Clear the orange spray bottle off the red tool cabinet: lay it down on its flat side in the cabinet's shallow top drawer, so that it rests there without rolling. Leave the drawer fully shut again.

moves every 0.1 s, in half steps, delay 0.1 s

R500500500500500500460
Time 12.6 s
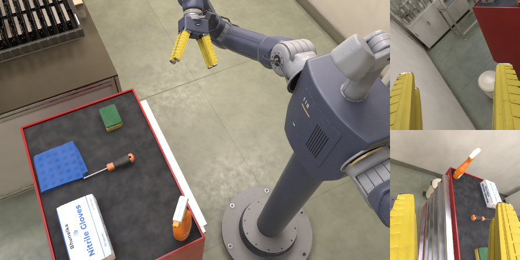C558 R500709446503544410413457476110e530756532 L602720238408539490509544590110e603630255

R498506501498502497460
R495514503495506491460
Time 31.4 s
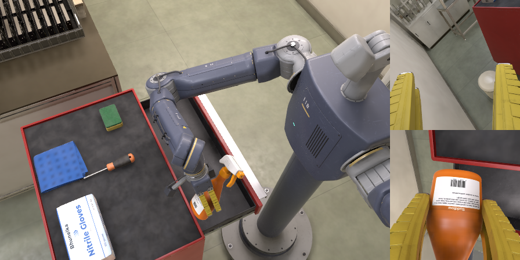C558 R512757350521595478457529585076e473731441 L602720238408539491509544590110e603630255

R506522536474458524500
R502524536471458523500
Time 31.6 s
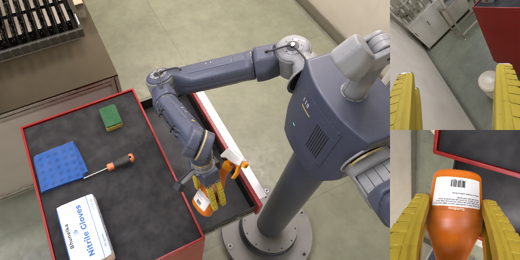C558 R513759353516595474445531578076e473732444 L602720238408539491509544590110e603630255

R500524537471458521500
R499524535472458520500
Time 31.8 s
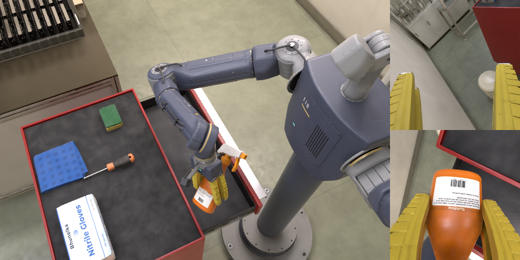C558 R513762358512592463428533560076e474736457 L602720238408539491509544590110e603630255

R497524536473458522500
R496526534471458523500
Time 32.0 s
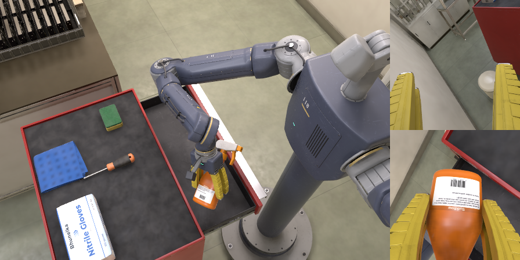C558 R513764361511590458419533549076e475738462 L602720238408539491509544590110e603630255

R496526534471456523500
R496526534473456522500
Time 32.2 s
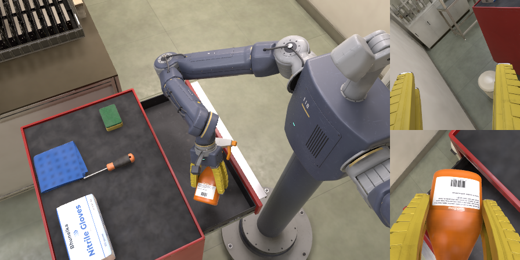C558 R513767364511586450410530531076e478741472 L602720238408539491509544590110e603630255

R496524534472458520500
R498524538471458521500
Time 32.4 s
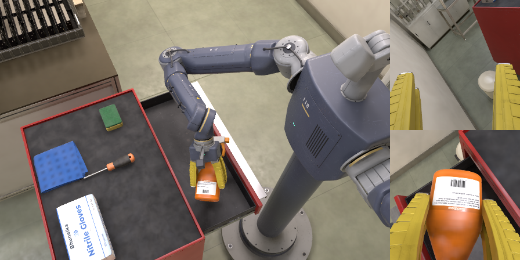C558 R512771369513580441403522508076e485745487 L602720238408539491509544590110e603630255

R501528538473460522500
R503538535477464520500
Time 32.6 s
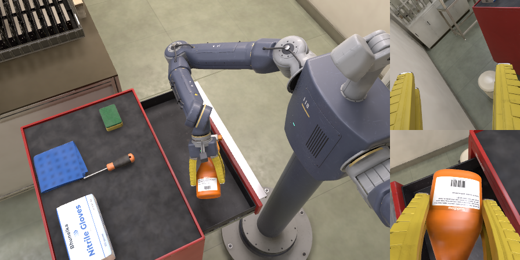C558 R512773372516575436401516495076e487746492 L602720238408539491509544590110e603630255

R505552529481470515500
R505568522485480511500
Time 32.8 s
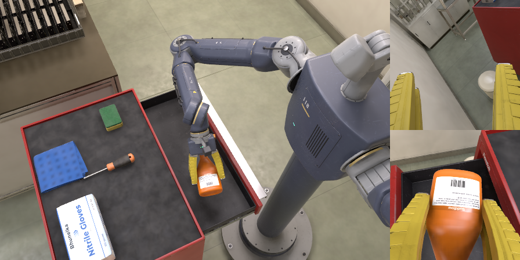C558 R513777375519571432402508480076e492747501 L602720238408539491509544590110e603630255

R503578514492488507500
R502576508497494504500
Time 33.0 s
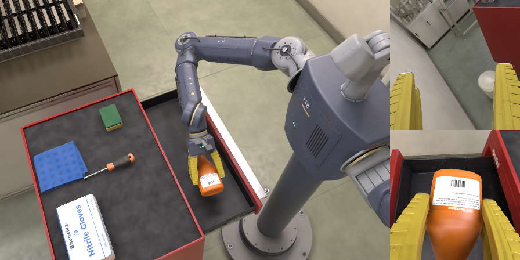C558 R513785378522567429404502471076e497749506 L602720238408539490509544590110e603630255

R500568504
R501552502
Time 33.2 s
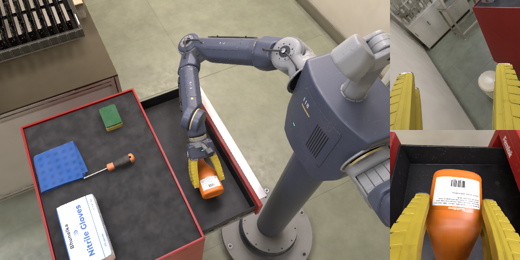C558 R513793378524566429405500469076e500753507 L602720238408539490509544590110e603630255

R500532500
R500516500
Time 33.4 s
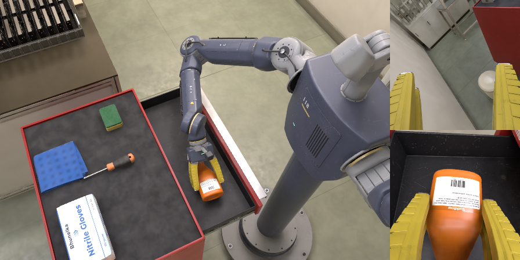C558 R514800378524566429405500469076e501755507 L602720238408539490509544590110e603630255

R501508502
hold
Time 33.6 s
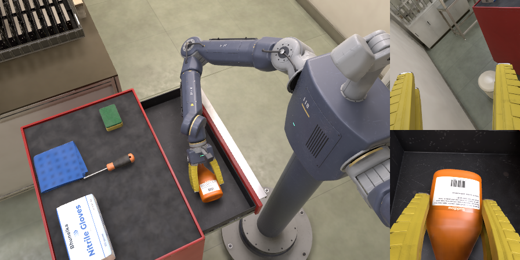C558 R513802378523566429405500469076e502756507 L602720238408539490509544590110e603630255

hold
hold
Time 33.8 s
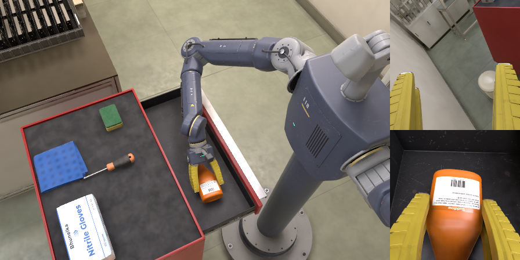C558 R514802378523566429405500469076e502757507 L602720238408539490509544590110e603630255

R500500500500500500531
hold
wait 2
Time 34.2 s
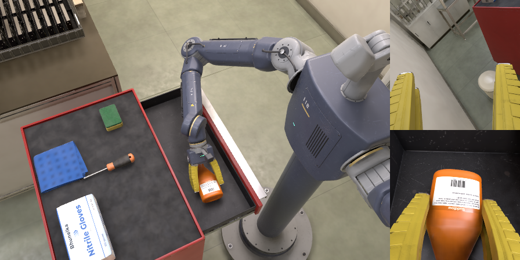C558 R514802378523566429405500469079e502757507 L602720238408539490509544590110e603630255

R500502500
hold
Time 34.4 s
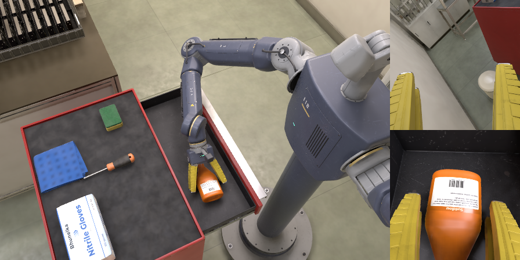C558 R513802378523566429405500469104e502757507 L602720238408539490509544590110e603630255

hold
hold
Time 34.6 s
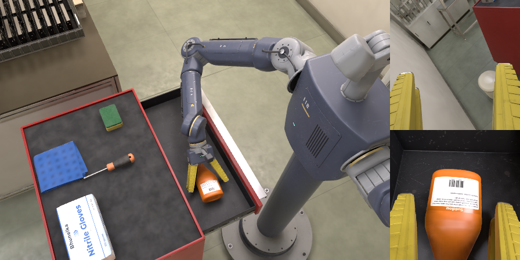C558 R513802378523566429405500469110e502757507 L602720238408539490509544590110e603630255

R500496504
R497490511
R493478520
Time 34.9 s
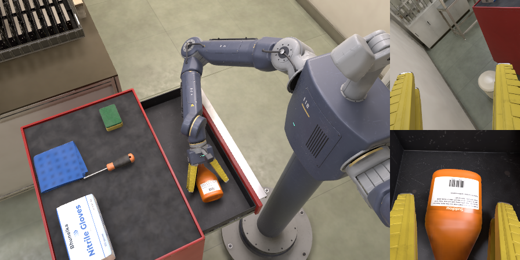C558 R514802379523566429405500469110e502756507 L602720238408539490509544590110e603630255

R491462530
R490442540
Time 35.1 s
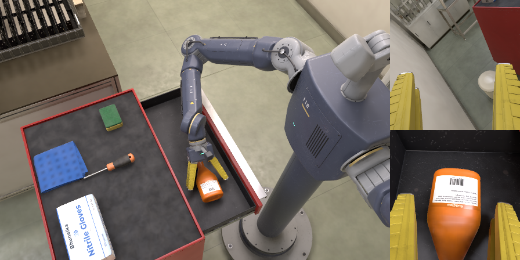C558 R513800381523566429405500469110e502755509 L602720238408539490509544590110e603630255

R490422547
R491408549
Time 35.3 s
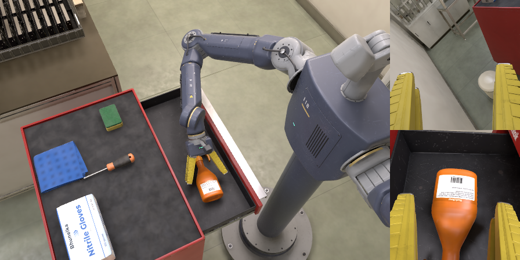C558 R512794385523567429405500469110e503750513 L602720238408539490509544590110e603630255

R493398545
R496402541
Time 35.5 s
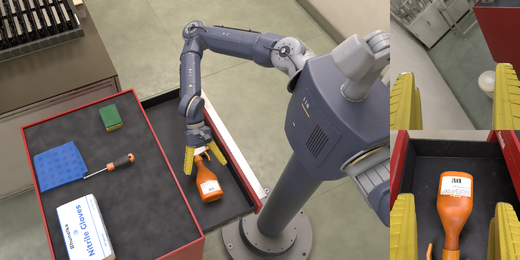C558 R511784390523567429405500469110e503743518 L602720238408539490509544590110e603630255

R500414537
R499432528e506450527
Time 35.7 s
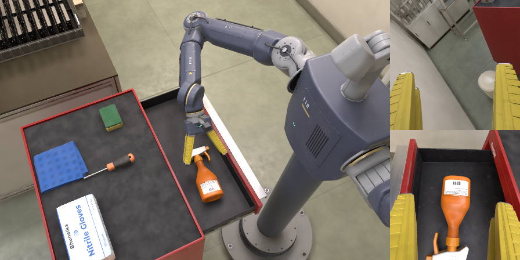C558 R510774395523567429405499469110e504735523 L602720238408539490509544590110e603630255

R501452518
R499474510
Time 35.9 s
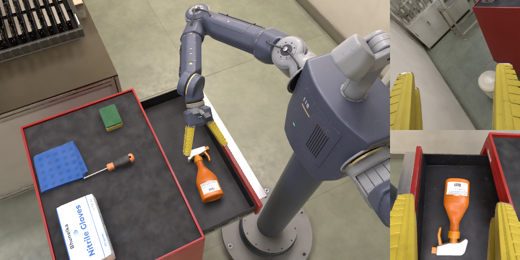C558 R511766398523567429405500469110e505730526 L602720238408539490509544590110e603630255

R500490504
hold
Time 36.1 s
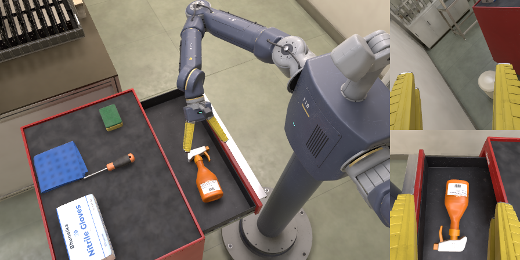C558 R511763399523567429405500469110e506728527 L602720238408539490509544590110e603630255

hold
R503500510499502494460
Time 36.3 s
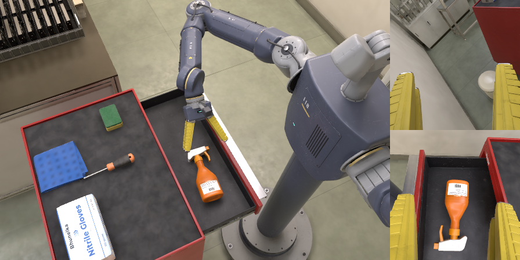C558 R510762400523567429405500469110e506727527 L602720238408539490509544590110e603630255

R508500523498504488460
R513498541496508477460
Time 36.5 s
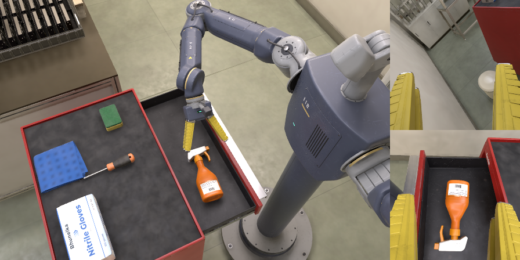C558 R511762400524566429405501469110e507727528 L602720238408539490509544590110e603630255

R517496555493512467500
R521494571490514457500
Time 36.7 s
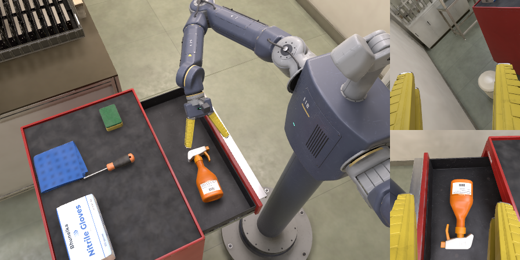C558 R512762404527563427404508472110e511725532 L602720238408539490509544590110e603630255

R522494581489516451500
R523494586489518447500
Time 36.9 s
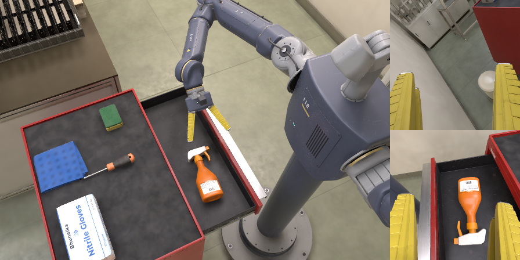C558 R515761412532556424405522477110e519720540 L602720238408539490509544590110e603630255

R520494585489518447460
R517494584487518448465
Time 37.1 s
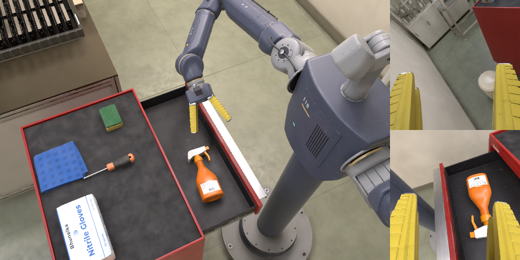C558 R517761421536546419410539482100e528713546 L602720238408539490509544590110e603630255

R515494581486522450500
R513498577487528457500
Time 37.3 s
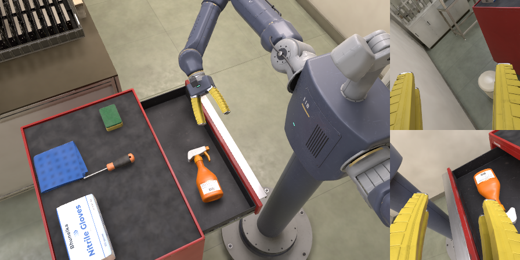C558 R519760430538535415417555486074e535705550 L602720238408539490509544590110e603630255

R512500571488534463500
R511504565490540469500
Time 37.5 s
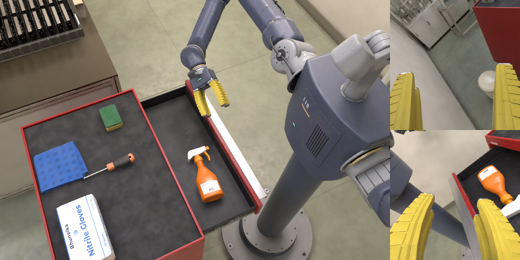C558 R521760439534525409426567491065e540697552 L602720238408539490509544590110e603630255

R512508562492546473500
R509510561494550476500e551456508
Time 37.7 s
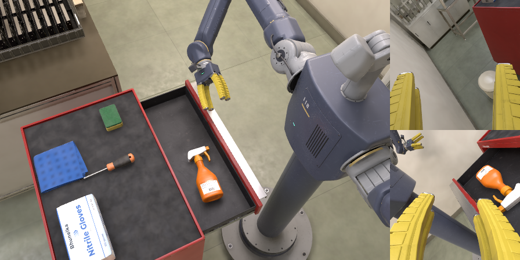C558 R522761447519517403436577501065e547687553 L602720238408539490509544590110e603630255

R508510560493552479500
R508510560494552481500
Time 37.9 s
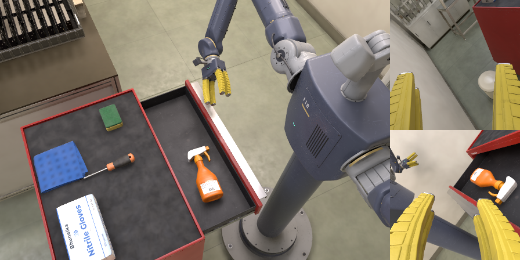C558 R523761453506514401442581508065e550684554 L602720238408539490509544590110e603630255

R508512560495552478500
R508512560495550478500
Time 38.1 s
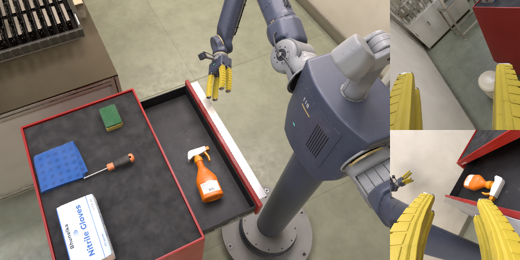C558 R524763459487512402451585517065e555681554 L602720238408539490509544590110e603630255

R509516557493550479500
R505530550492550477500
